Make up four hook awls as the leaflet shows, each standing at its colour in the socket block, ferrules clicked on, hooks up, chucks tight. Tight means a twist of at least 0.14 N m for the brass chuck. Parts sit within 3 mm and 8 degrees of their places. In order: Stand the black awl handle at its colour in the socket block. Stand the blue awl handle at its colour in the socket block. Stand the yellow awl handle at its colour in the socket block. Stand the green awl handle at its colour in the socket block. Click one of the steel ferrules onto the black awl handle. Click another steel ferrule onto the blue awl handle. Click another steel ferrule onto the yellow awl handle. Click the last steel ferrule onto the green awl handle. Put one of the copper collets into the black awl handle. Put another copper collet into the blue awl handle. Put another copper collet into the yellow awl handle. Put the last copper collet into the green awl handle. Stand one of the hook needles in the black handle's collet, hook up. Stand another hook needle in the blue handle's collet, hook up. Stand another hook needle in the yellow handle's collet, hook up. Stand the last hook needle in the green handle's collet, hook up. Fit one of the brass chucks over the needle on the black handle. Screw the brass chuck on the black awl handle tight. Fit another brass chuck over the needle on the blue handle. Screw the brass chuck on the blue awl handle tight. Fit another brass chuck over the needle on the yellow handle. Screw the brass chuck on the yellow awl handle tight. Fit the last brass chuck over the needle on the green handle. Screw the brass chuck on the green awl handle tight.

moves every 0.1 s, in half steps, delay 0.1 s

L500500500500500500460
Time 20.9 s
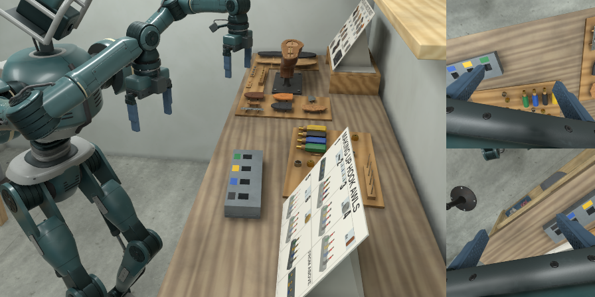C529 R453618498500600500555500583110e402592452 L510619594500600499556501583110e455573645

L510506501499500496460
L529516502499498489460
L553534510496496478460
L580554519494494465460
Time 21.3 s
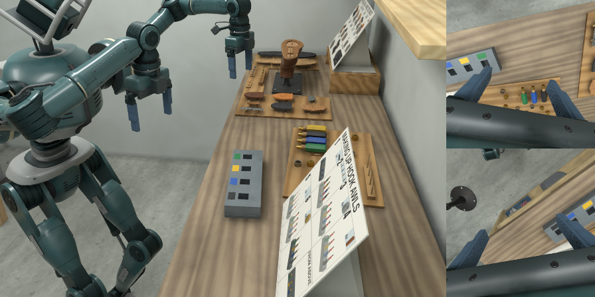C529 R453618498500600500555500583110e402592452 L514621595505600499555498584084e456574645

L585572536492490458460
L576584554488486455500
L554574549487486461500
L533552530490492472500e492638541
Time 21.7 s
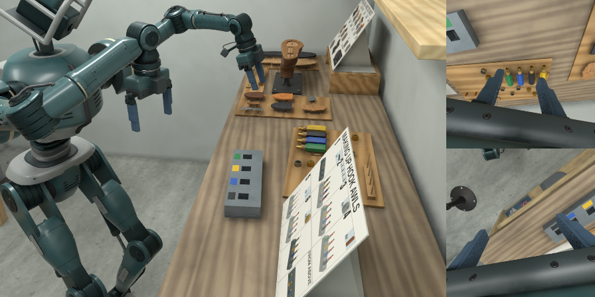C529 R453618498500600500555500583110e402592451 L530636603534594493546490588048e455587653

L520532516493494481500e504660516
L516526515494492486500
L515528521493490488500
L514526523493492488500
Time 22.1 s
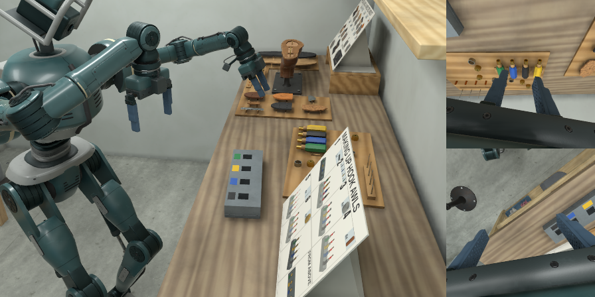C529 R453618498500600500555500583110e402592452 L535643607546588489540490591040e455618657

L514528523493492488500
L529538527491488483500e479580486
L555554533485482475500e477586479
L580558517484484477500e497556474
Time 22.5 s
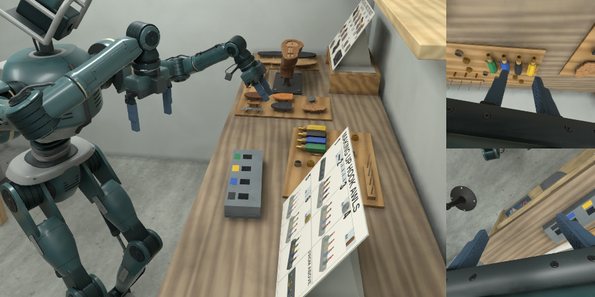C529 R453618498500600500555500583110e402592452 L540650612557581487532493594040e452636655

L601548490490488485500e535514465
L613538469495492490500e564498446
L616536461496494493500e575508422
L608538459495498494500
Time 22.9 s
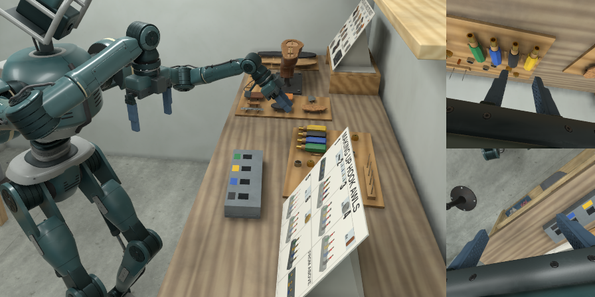C529 R453618498500600500555500583110e402591451 L561661609566574486524497597040e458643647

L595536459495498494500
L574534470495496494500
L542526483497496495500
L518516497
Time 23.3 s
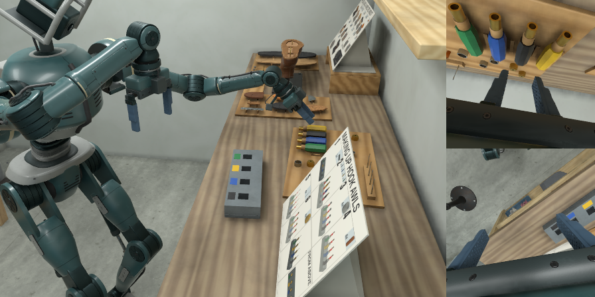C529 R453618498500600500555500583110e402592451 L579669602568572485522500598040e470645629

L506506502499498498500
hold
hold
hold
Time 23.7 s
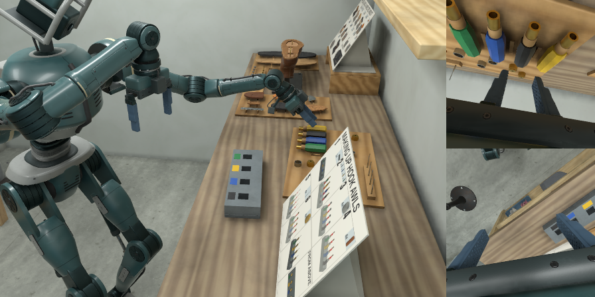C529 R453618498500600500555500583110e402592451 L580670601569571485521500598040e471646627

L500514500
L498532499
L498550501
L499556502
L499548502
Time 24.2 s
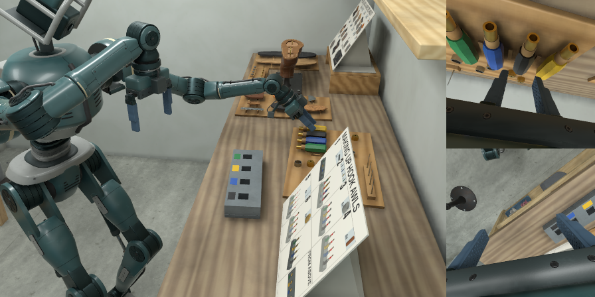C529 R453618498500600500555500583110e402592451 L580676601569571485521500598040e470648626

L501530502
L501514502
hold
hold
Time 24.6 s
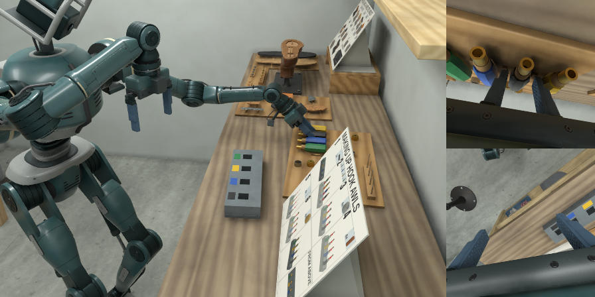C529 R453618498500600500555500583110e402592451 L580683602569571485520500598040e469650625

L500500500500500500477
hold
hold
hold
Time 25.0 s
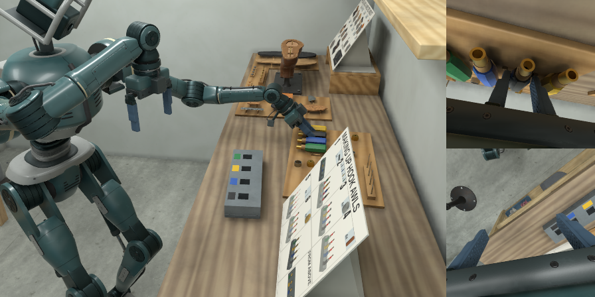C529 R453618498500600500555500583110e402592451 L580683602569571485521500598029e469650625

hold
hold
Le500494508
L501500498e503480520
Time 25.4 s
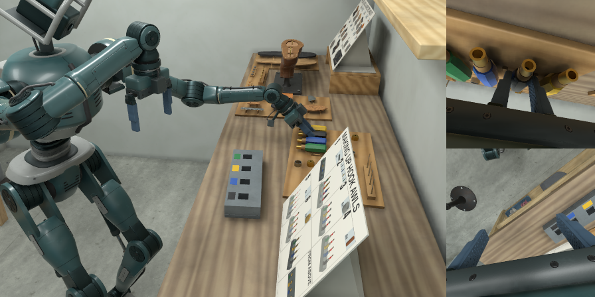C529 R453618498500600500555500583110e402592451 L580683602569571485521500598028e469650625

Le505470524
Le505466524
Le503464524
Le502466521
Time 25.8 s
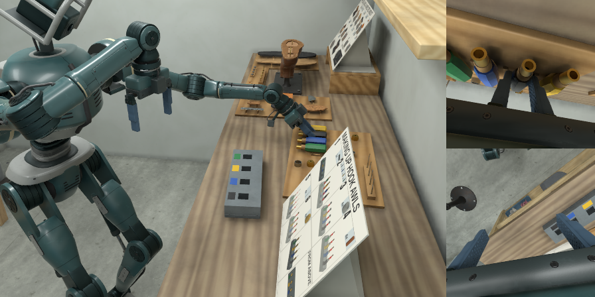C529 R453618498500600500555500583110e402592452 L580683602569571486520500598028e470645630

Le505466518
L500500500500500500500e506466514
Le505468512
Le503470509
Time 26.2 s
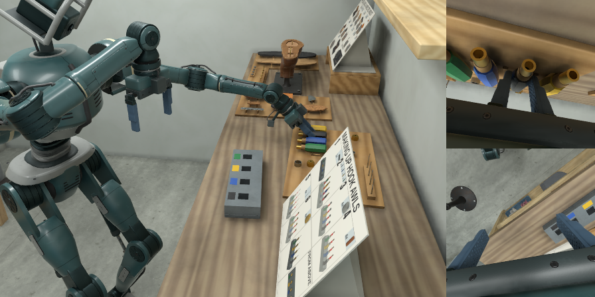C529 R453618498500600500555500583110e402592452 L580683602569571486520500598028e471638633

Le504472507
Le505472506
Le507468504
Le508468502
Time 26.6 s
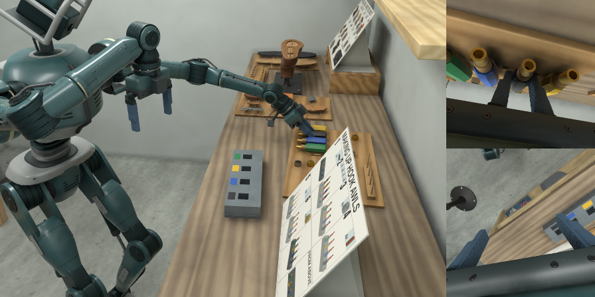C529 R453618498500600500555500583110e402592452 L580683602569571485520500598028e472632635

Le504476501
Le506476500
Le504474499
Le507474498
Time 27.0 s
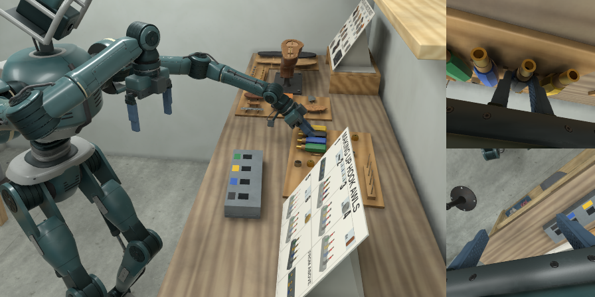C529 R453619498500600500555500583110e402592452 L580683602569571485520500598028e474626635

Le505474497
L499500502e505476497
Le506476495
Le506476493
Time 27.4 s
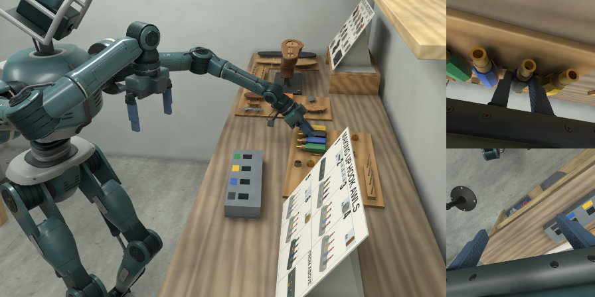C529 R453618498500600500555500583110e402592452 L580683602569571486520500598028e475620634

hold
hold
hold
L500498500
L498490499
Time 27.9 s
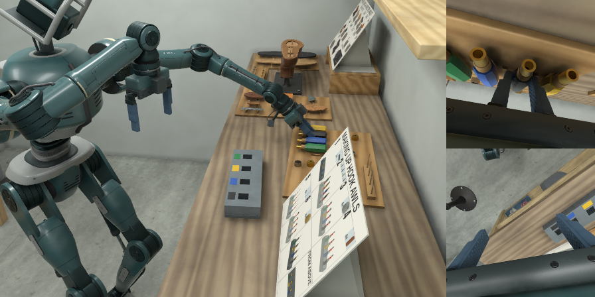C529 R453618498500600500555500583110e402592451 L580683602569571485520500598028e476617634

L497478497
L495462488495496503500
L490446476486492506500
L475434451470486516500
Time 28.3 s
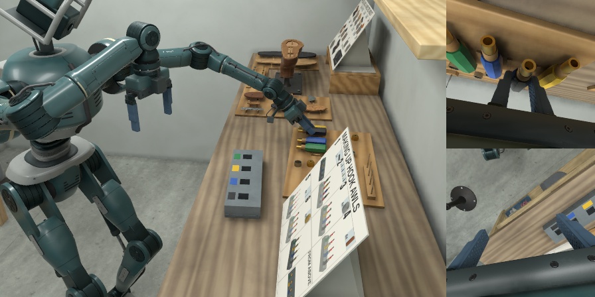C529 R453618498500600500555500583110e402592451 L579677600569571485519503598028e475616635

L461428428457478525500
L450424408449474531500
Re500502500 L443428398446470536500e501474498
L439446390449468539500
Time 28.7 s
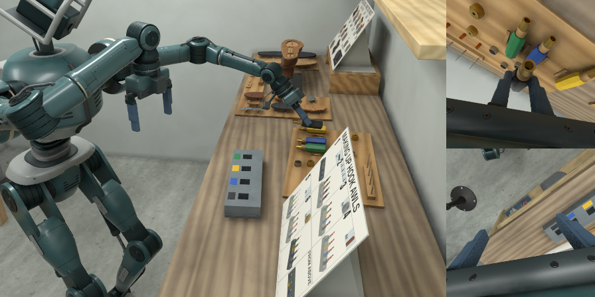C529 R453618498500600500555500583110e402592451 L570662585558577473499534594028e474612637

L435466381452468542500
L432486378454470543500
L429498381458470542500e514494475
L426502384462470545500
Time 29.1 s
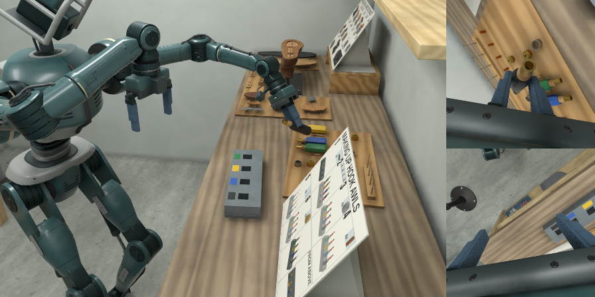C529 R453618498500600500555500583110e402592452 L556656561542580458465557574028e476609634

L423500386464470546500
L422500383467470549500
L423496379469470549500e519496456
L423494379472470552500
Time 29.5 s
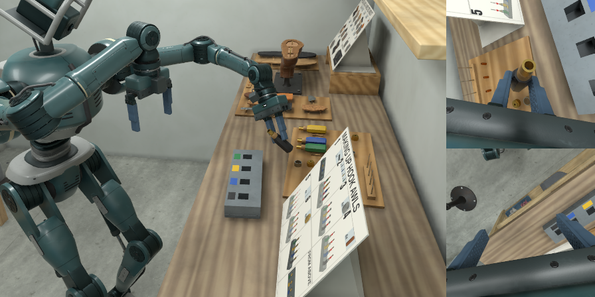C529 R453618498500600500555500583110e402592452 L539656537525580445431554548028e479609627

L422492381473470555500
L420492381477470558500
L422494383479470558500e516502438
L431500402483474551500
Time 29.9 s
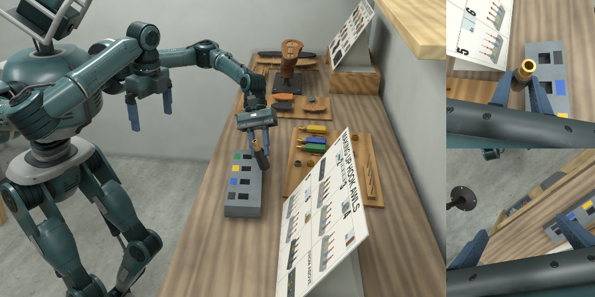C529 R453618498500600500555500583110e402592452 L522655512506576436406527523028e483609615

L446508428488480542500
L467516457492488529500
L487518481496492513500
L497512495
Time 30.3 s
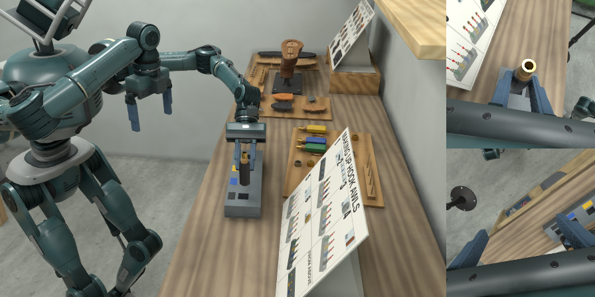C529 R453618498500600500555500583110e402592452 L512657499494571430400501509028e485611606

L500504500499500502500
L500500500
hold
L499502502
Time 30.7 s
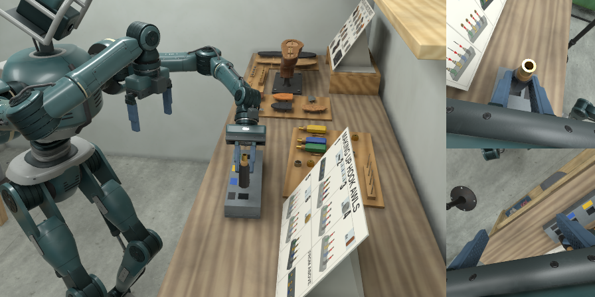C529 R453618498500600500555500583110e402592452 L512658498494571430400500509028e485612605

L499510502
L499520504498500499500
L501530502
L502538501
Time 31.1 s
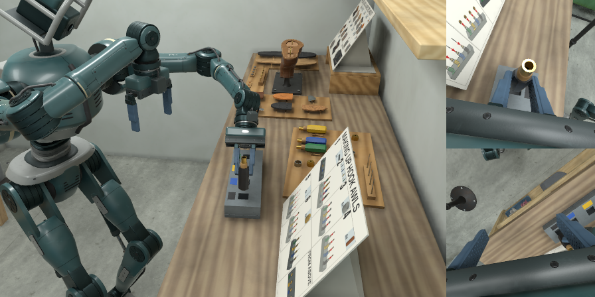C529 R453618498500600500555500583110e402592452 L512661499494571429400500509028e485613606

L502540499
L501538498
L499534498
L500536500
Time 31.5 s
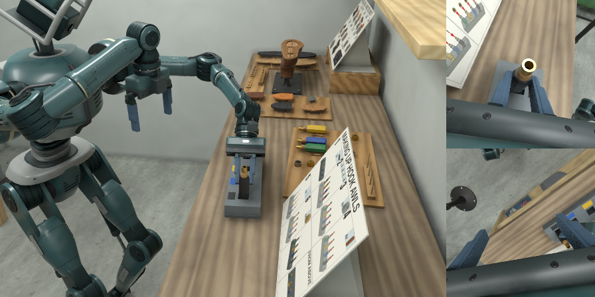C529 R453618498500600500555500583110e402592452 L512667499494570429400501509028e485617605

L499544502
L502536499
L502508501
L502500501499500498500
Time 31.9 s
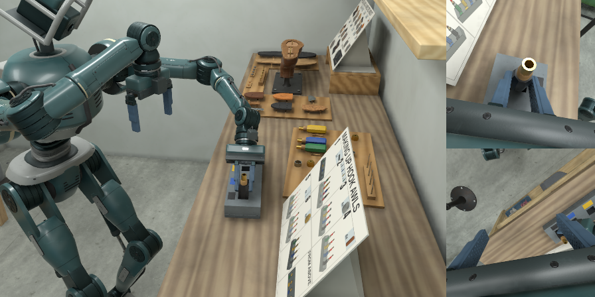C529 R453619498500600500555500583110e402592452 L512674499494570429400500509028e485620605

hold
hold
L502500501500500500515
L502500501500500500514
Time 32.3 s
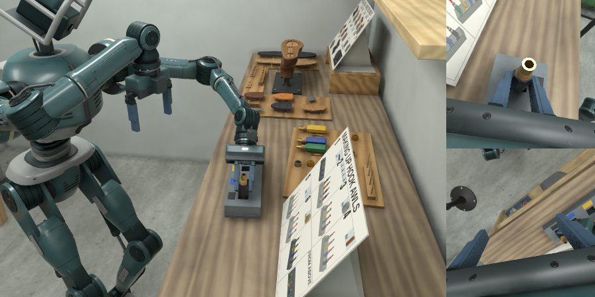C529 R453618498500600500555500583110e402592452 L512674499494570429400501509028e485621605

hold
hold
hold
hold
L500494506
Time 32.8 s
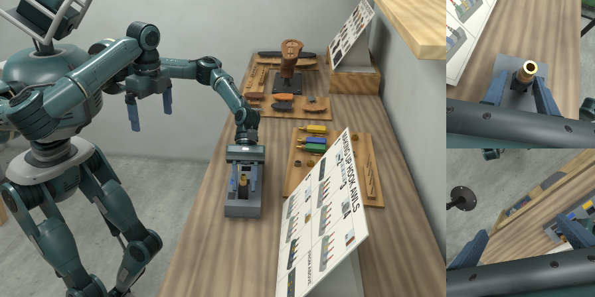C529 R453618498500600500555500583110e402592452 L512674499494570429400501509042e485621605

L500488513
L501476523e497482524
L503468532501500498503e498474529
L508470538501506488500
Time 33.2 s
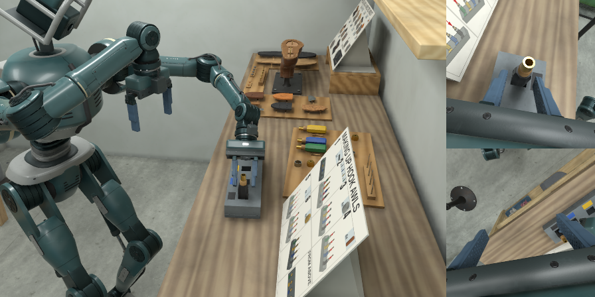C529 R453618498500600500555500583110e402592452 L512670502494570429400501509042e485619608

L515480542505512476496
L527492543510520459500
L533504543511526449500
L530508534511524455500
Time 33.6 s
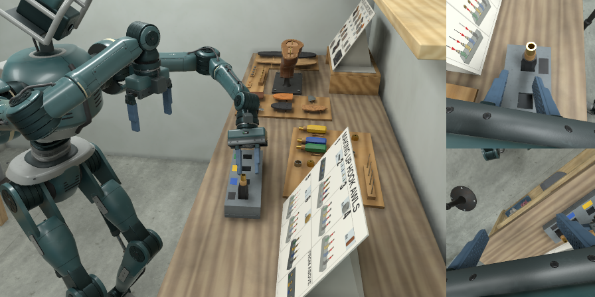C529 R453618498500600500555500583110e402592452 L516667511503573432405522520040e483615615

L522506523509516469500
L512502510505508485500
hold
hold
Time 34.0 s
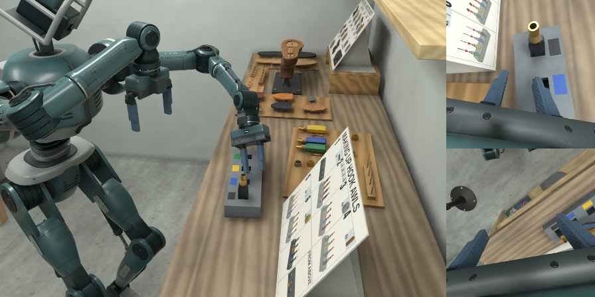C529 R453618498500600500555500583110e402592452 L520668515510575435413539531040e483614617

L500500500500500500500
hold
B503505506
B508513516
B514522527
B518528535
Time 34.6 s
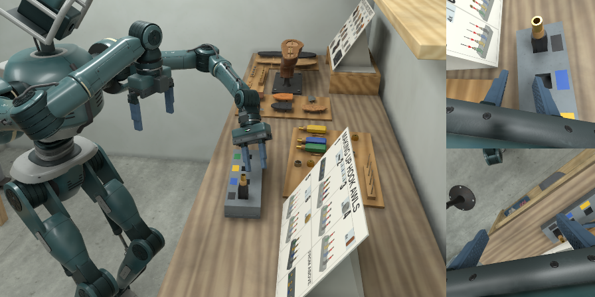C529 R456618501501600500554500584110e406592453 L523668519512575435413539529040e484614621

B520530538
B519529537
B516525531
B511518522
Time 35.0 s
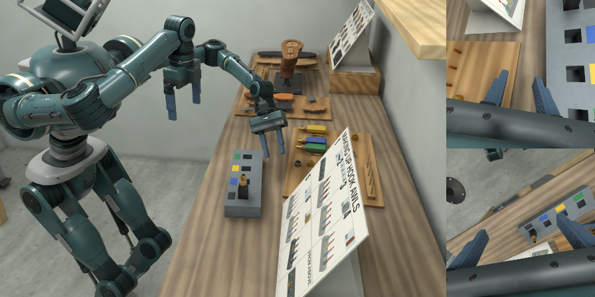C529 R475619517500600500545500589110e429592464 L539668542518575436410539520040e489614639

B505508511
hold
hold
hold
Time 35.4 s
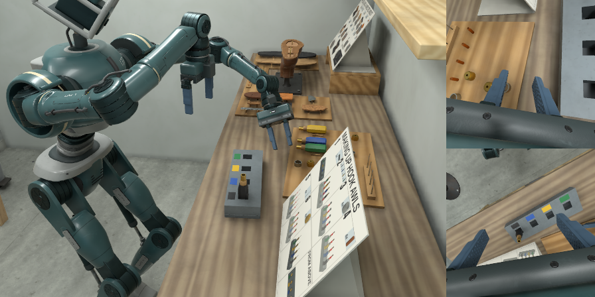C529 R481618524500600500541500591110e438592469 L545668552521575437409539516040e491614646

hold
hold
hold
L504502507505506491500
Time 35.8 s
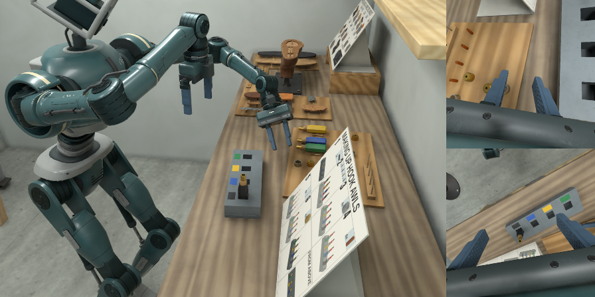C529 R481618523500600500541500591110e438592469 L545668551521575437409539516040e491614646

L509504519512512481500
L519504535523522465500
L528504548531530453500
L531506559539538447500
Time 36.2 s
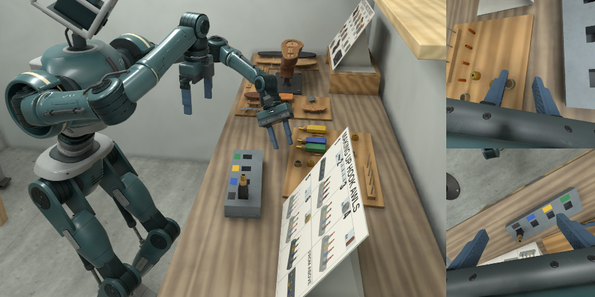C529 R481618523500600500541500591110e438592469 L547669555526577442417549527040e490613647

L533506566544540444500
L533502566547542445500e486486521
L532500568551542448500e489480517
L532494568554540451500e489484517
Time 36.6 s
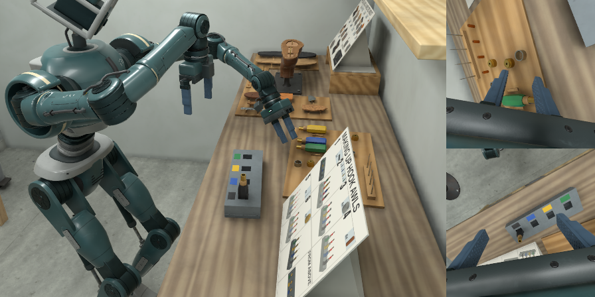C529 R481618523500600500541500591110e438592469 L554670568543578455454562563040e487611652

L532492570557538456500e486490521
L530494567560538459500e490488514
L531498565561538464500
L531504551557534469500
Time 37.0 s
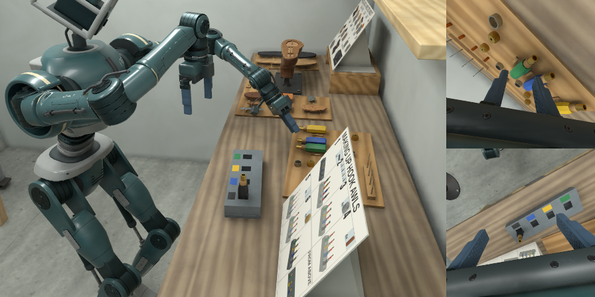C529 R481618523500600500541500591110e438592469 L561668582558576471495539592040e485608656

L530510540549526475500
L527512522534518483500
L522510511519510491500
L512506503509504497500
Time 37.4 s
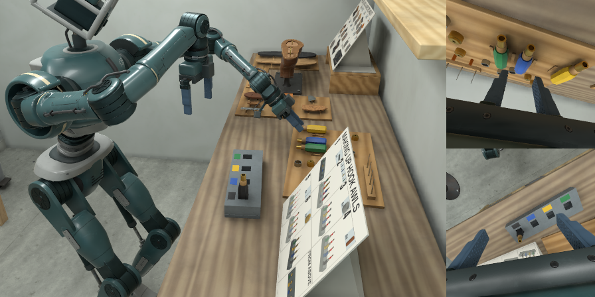C529 R481618523500600500541500591110e438592469 L567670591568571484519504598040e485608655

hold
L500500500
hold
L502502499
L511514497
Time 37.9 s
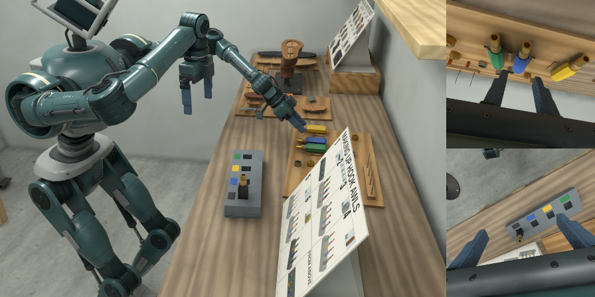C529 R481618523500600500541500591110e438592469 L569671591569571486521499598040e486608654

L520530495
L531548493
L538556490498498499500
L532546491
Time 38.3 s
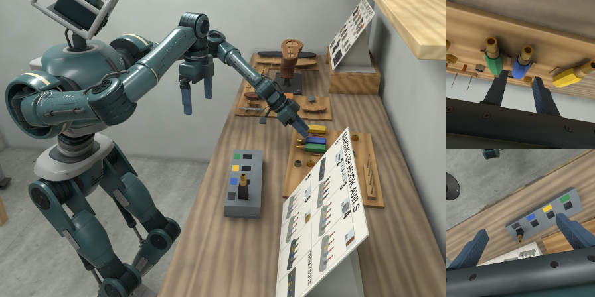C529 R481618523500600500541500591110e438592469 L573676590569571486521500598040e488611650

L521530494e514508473
L509512497e506502487
Le504502495
hold
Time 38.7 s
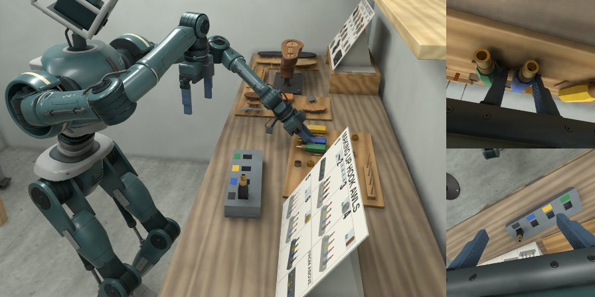C529 R481618523500600500541500591110e438592469 L578683588569571485520500598040e491613645

hold
hold
L500500500500500500477
hold
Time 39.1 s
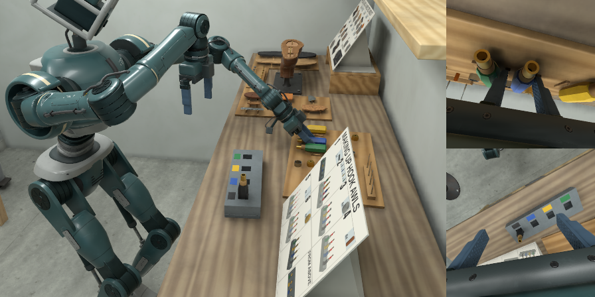C529 R481618523500600500541500591110e438592469 L578683588569571486520500598040e491614645

hold
L500500500
hold
hold
L499488502
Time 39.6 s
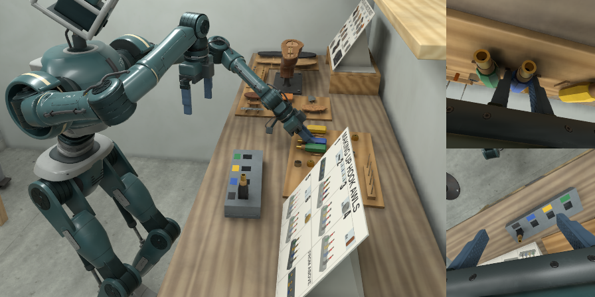C529 R481618523500600500541500591110e438592469 L578683588569571486520500598028e491614645

L496476499
L492458491493496504500
L483446478483492509500
L469436456467482520500
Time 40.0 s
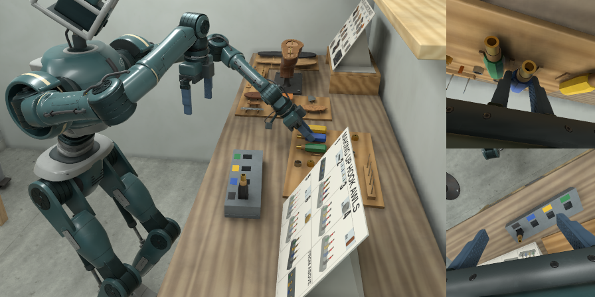C529 R481618523500600500541500591110e438592469 L576677587568572484518504598028e491612646

L455434433450474529500e496474505
L443440417441468539500e501480498
L435452410438464546500e502484494
L421468400441462551500
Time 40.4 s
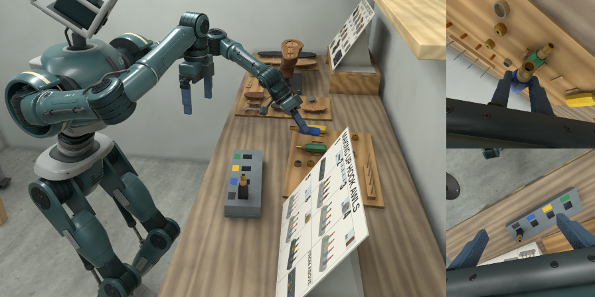C529 R481618523500600500541500591110e438592469 L566664573555578470493540591028e490607647

L409478390445460553500
L402492388448458558500
L400496387451458561500e516508467
L403494392456460564500e514502467
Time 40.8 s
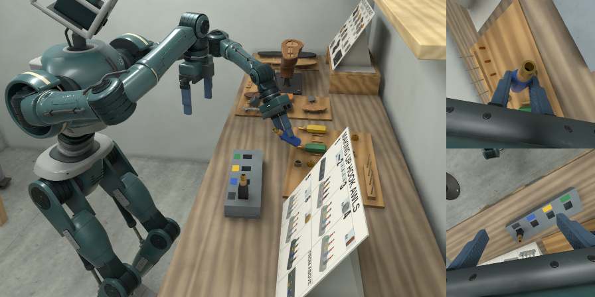C529 R481618523500600500541500591110e438592469 L546661551534581452448559562028e492607644

L404490395461460568500
L406492401467462570500
L407492406471464571500
L416502417476468566500
